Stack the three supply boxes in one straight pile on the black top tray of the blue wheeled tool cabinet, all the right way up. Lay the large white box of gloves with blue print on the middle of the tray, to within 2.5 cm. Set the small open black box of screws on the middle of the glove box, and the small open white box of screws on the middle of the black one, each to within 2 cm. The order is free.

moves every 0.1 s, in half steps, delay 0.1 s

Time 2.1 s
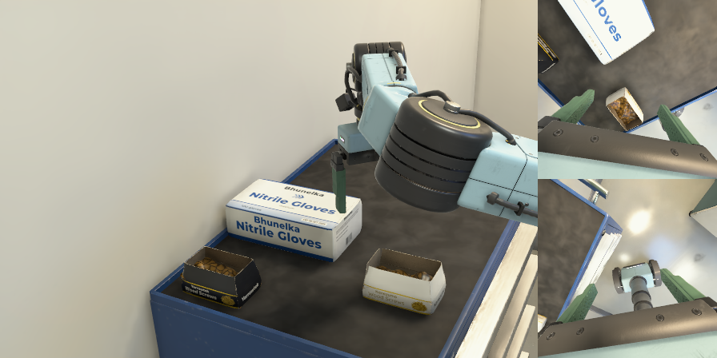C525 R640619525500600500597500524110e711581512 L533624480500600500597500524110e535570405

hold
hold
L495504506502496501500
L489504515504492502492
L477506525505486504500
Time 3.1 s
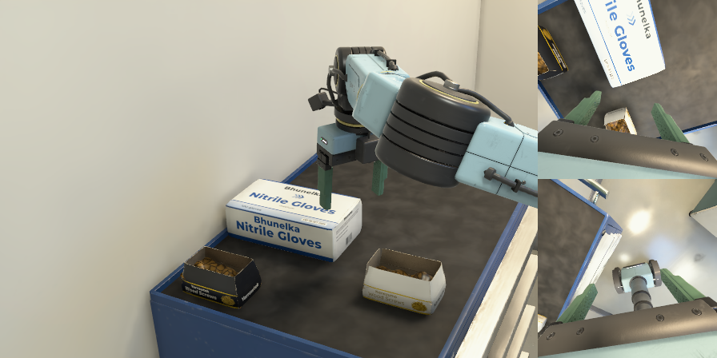C525 R640619525500600500597500524110e711581512 L522627492493599508588503548088e536567413

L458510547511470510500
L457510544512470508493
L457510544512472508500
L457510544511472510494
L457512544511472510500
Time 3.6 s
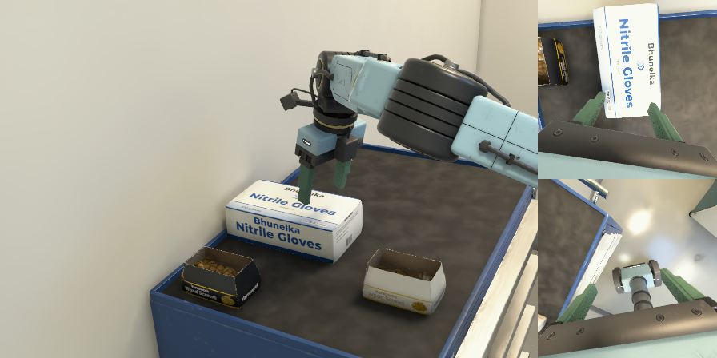C525 R640619525500600500597500524110e711581512 L511630504482597514572503570068e539565424

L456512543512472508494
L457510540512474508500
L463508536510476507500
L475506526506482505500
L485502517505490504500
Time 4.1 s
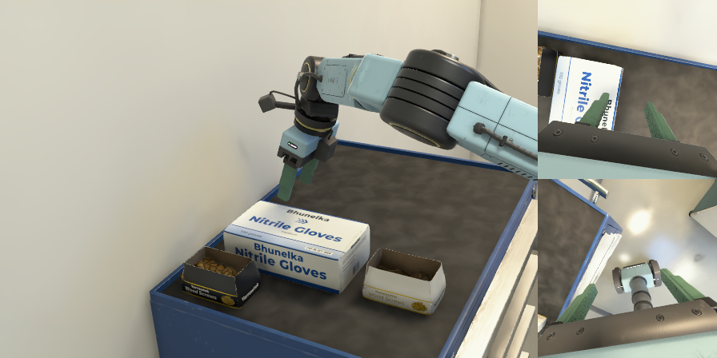C525 R640619525500600500597500524110e711581512 L501633513472595517554500584062e542567435

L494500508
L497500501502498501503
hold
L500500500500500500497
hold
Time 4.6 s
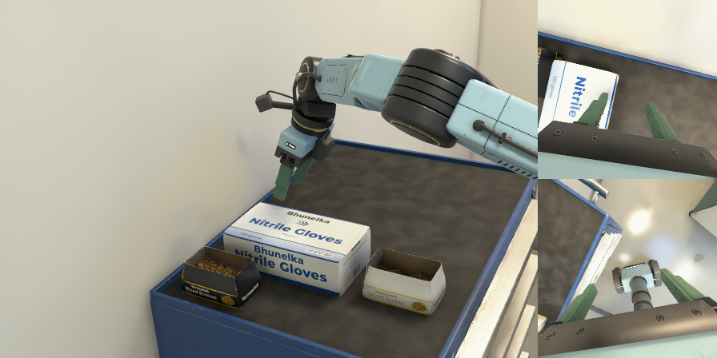C525 R640619525500600500597500524110e711581512 L500632515471594518552500585060e542567436

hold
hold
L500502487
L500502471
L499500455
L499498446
